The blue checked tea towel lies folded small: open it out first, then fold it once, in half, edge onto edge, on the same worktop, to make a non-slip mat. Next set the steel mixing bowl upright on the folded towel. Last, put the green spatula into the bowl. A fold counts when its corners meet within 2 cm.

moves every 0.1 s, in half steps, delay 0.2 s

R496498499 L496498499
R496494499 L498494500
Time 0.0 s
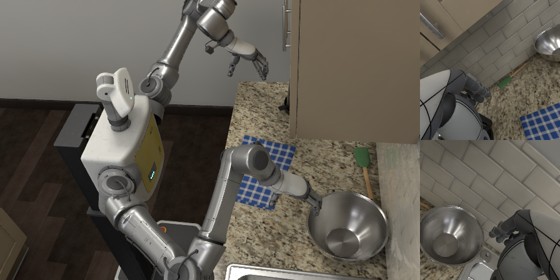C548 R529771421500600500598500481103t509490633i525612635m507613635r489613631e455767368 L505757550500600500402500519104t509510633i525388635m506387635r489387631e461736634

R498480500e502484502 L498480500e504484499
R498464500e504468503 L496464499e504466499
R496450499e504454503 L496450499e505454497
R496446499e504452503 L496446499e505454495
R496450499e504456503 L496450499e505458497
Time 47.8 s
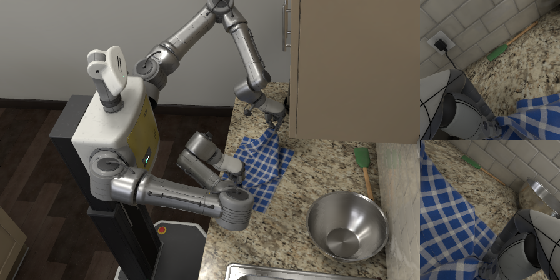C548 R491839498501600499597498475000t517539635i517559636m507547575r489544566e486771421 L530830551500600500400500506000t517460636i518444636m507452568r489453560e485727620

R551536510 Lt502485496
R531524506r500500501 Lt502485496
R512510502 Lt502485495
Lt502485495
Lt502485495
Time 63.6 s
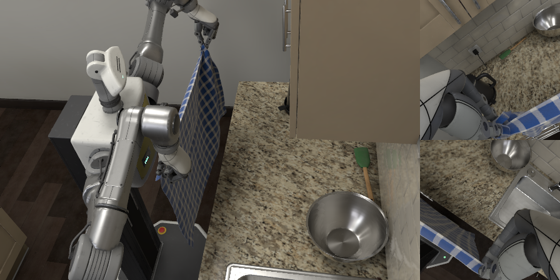C548 R441739433437577513575564485000t517540635i518556636m507548568r489546560e413714357 L471739579483599502402483511000t517459636i522445636m507452568r489453560e425728650

Rt502518494 Lt502480493
Rt502518494 Lt502480493
Rt502518494 Lt502480493
Rt502518494 Lt502480493
Rt502518494 Lt502480493
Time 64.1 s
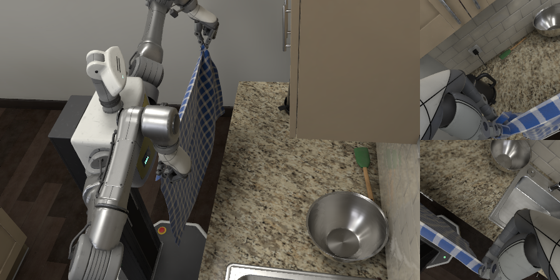C548 R441739433437577513575564485000t517540635i518556636m507548568r489546560e413714357 L471739579483599502402483511000t517459636i522445636m507452568r489453560e425728650

Rt502518494 Lt502480493
Rt502518494 Lt502480493
Rt502518494 Lt502480493
Rt502518494 Lt502480493
Rt502518494 Lt502480493
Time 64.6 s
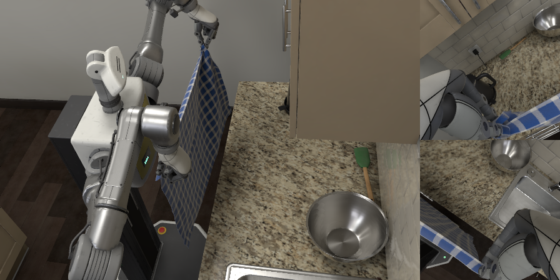C548 R441739433437577513575564484000t517540635i518556636m507548568r489546560e413714357 L471739579483599502402483511000t517459636i522445636m507452568r489453560e425728650

Rt502518494 Lt502480493
Rt502518494 Lt502480493
Rt502518494 Lt502480493
Rt502518494 Lt502480493
Rt502518494 Lt502480493
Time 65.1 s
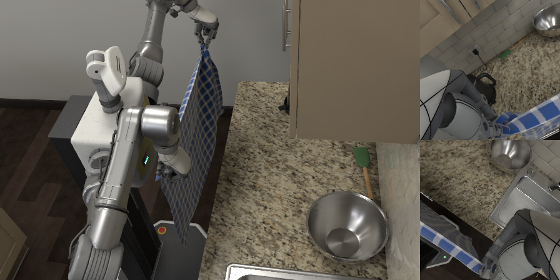C548 R441739433437577513575564484000t517540635i518556636m507548568r489546560e413714357 L471739579483599502402483511000t517459636i522445636m507452568r489453560e425728650

Rt502518494 Lt502480493
Rt502518494 Lt502480493
Rt502518494 Lt502480493
Rt502518494 Lt502480493
Rt502518494 Lt502480493
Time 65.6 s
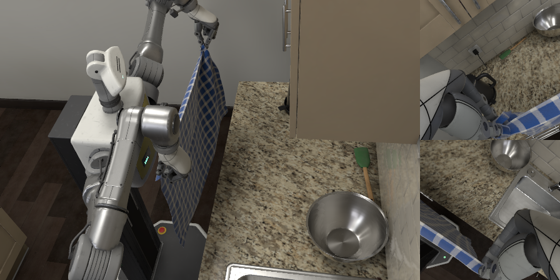C548 R441739433437577513575564484000t517540635i518556636m507548568r489546560e413714357 L471739579483599502402483511000t517459636i522445636m507452568r489453560e425728650

Rt502518494 Lt502480493
Rt502518494 Lt502480493
Rt502518494 Lt502480493
Rt502518494 Lt502480493
Rt502518494 Lt502480493
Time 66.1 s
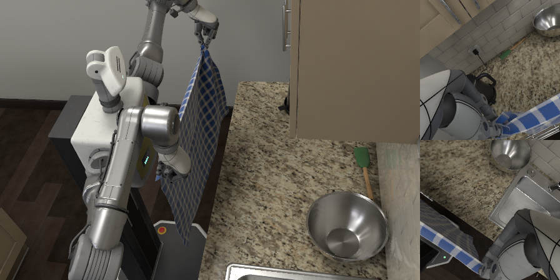C548 R441739433437577513575564485000t517540635i518556636m507548568r489546560e413714357 L471739579483599502402483511000t517459636i522445636m507452568r489453560e425728650

Rt502518494 Lt502480493
Rt502518494 Lt502480493
Rt502518494 Lt502480493
Rt502518494 Lt502480493
Rt502518494 Lt502480493
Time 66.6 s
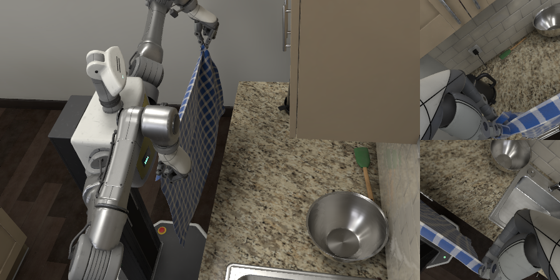C548 R441739433437577513575564485000t517540635i518556636m507548568r489546560e413714357 L471739579483599502402483511000t517459636i522445636m507452568r489453560e425728650

Rt502518494 Lt502480493
Rt502518494 Lt502480493
Rt502518494 Lt502480493
Rt502518494 Lt502480493
Rt502518494 Lt502480493
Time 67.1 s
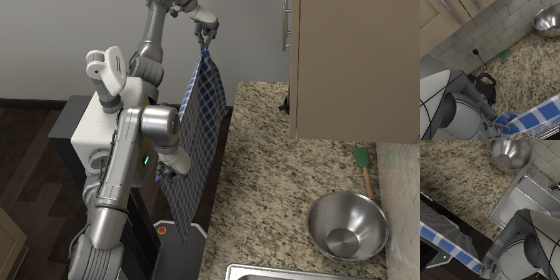C548 R441739433437577513575564485000t517540635i518556636m507548568r489546560e413714357 L471739579483599502402483511000t517459636i522445636m507452568r489453560e425728650

R505518497t502518494 L504518499t502480493
R515548495t502518494 L517548497t502480493
R532572492t502518494 L534570493t502480493
R549580489500500498500t502518494 L547578489t502480493
R564576484499500496500t502518494 L562574486499500496500t502480493
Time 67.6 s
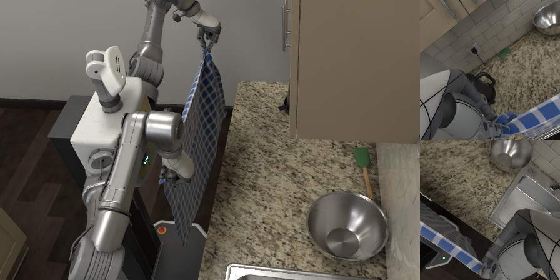C548 R444748432437576513575564485000t517540635i518556636m507548568r489546560e414718356 L474748578483598502402483511000t517459636i522445636m507452568r489453560e423729650

R573566482t502518494 L575566484t502480493
R579558483499500494500t502518494 L579558483499500494500t502480493
R583556482498500489500t502518494 L581554484502500492500t502480493
R582556480497500485500t502518494 L581552482504498489500t502480493
R579554481496500479500t502518494 L581552482507494485500t502480493
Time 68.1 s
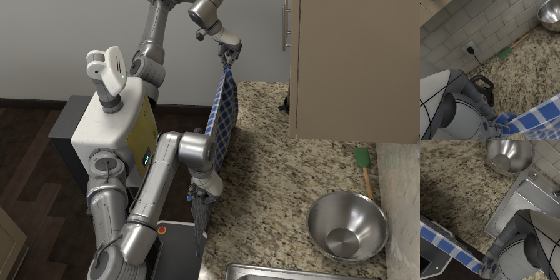C548 R464765428439578513577562484000t517540635i518556636m507548568r489546560e423728355 L494765574485599503402485512000t517459636i522445636m507452568r489453560e430724648

R579552481495500476500t502518494 L582554480509492484500t502480493
R580552479495500475500t502518494 L582554478512492482500t502480493e579458463
R582554480495500473500t502518494 L582554478512494482500t502480493e582458455
R578556479495502473500t502518494 L580554479511494484500t502480493
R573560482498502469500t502518494 L577560481513494484500t502480493
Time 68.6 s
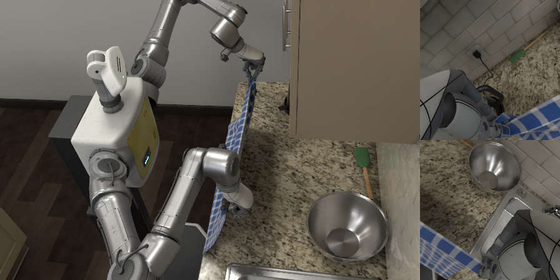C548 R487779423454588510587547482000t517540635i518556636m507548568r489546560e430739355 L516779569496599511400495505000t517459636i522446636m507452568r489453560e449714640

R569562483499502463500t502518494 L575562480515494485500t502480493
R565562482500502457500t502518494 L573564480515494485500t502480493
R563562482501502455500t502518494 L571566480515496485500t502480493
R563566482500502457500t502518494 L569570479515496485500t502480493e595508425
R560570484500502457500t502518494 L569572481517496485500t502480493
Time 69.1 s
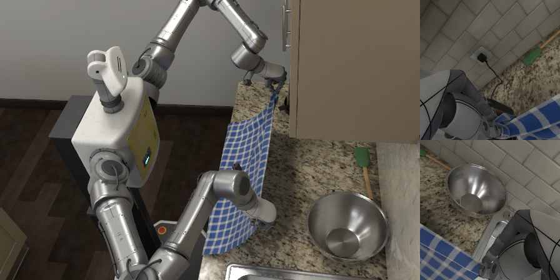C548 R507795418483598509596518481000t517540635i518556636m507548568r489546560e429753353 L536796564506597523400506500000t517459636i522446636m507452568r489453560e472711624

R558574483502504460500t502518494e482576498 L567574483515496487500t502480493
R556580485502504462500t502518494 L562580486511498486500t502480493
R553584488501504464500t502518494 L558584487509498485500t502480493
R549588489501506464500t502518494 L553586488509500487500t502480493
R547590489501506465500t502518494 L551588490507500487500t503480493
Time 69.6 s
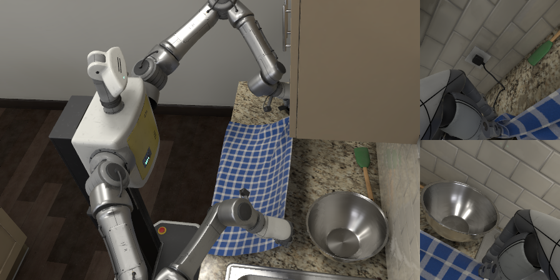C548 R524815415516598510597487478000t517540635i518556636m507548568r489546560e425773354 L554816560515593534401517498000t517459636i522446636m507452568r489453560e492719607

R545592489501504465500t502518494 L549590491507500487500t503480493
R543594490500504467500t502518494e482610539 L545590491505502485500t503480493
R541596490500506471500t502518494 L542592492503504484500t503480493
R534588493500504478500t502518494 L536584495503504486500t503480493
R525574495502504482500t502518494 L529570498502504490500t503480493e521562465
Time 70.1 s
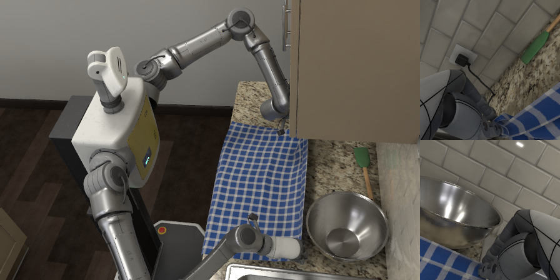C548 R537838412542590509589462474000t517540635i518556636m507548568r489546560e421800362 L567839557525589539404527500000t517459636i522446636m507452568r489453560e504737594

R515548495501502486500t502518494 L517546497500504492500t503480493e513542476
Rt502518494 L506520499t503480493e507522487
Rt502518494 Lt503480493
R498498500t502518494 Lt503480493
Rt502518494 Lt503480493
